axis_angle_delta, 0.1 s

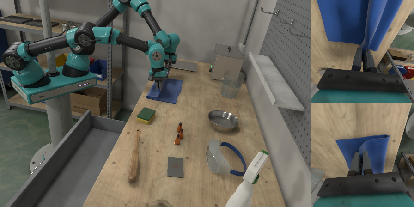R 724 262 973, 16 11 -98, -82 -54 -19, 7. L 573 496 973, 0 0 -100, -84 -55 0, 8. Camera 1483 -630 1559, -56 65 -51, 71 70 10

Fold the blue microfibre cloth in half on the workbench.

right position: 1.3 0.5 -0.8; rotation: 0.53 -0.85 0.00 5.2; gripper: 0.4
left position: 1.3 0.6 -0.9; rotation: 0.72 -0.63 -0.28 0.1; gripper: 0.6
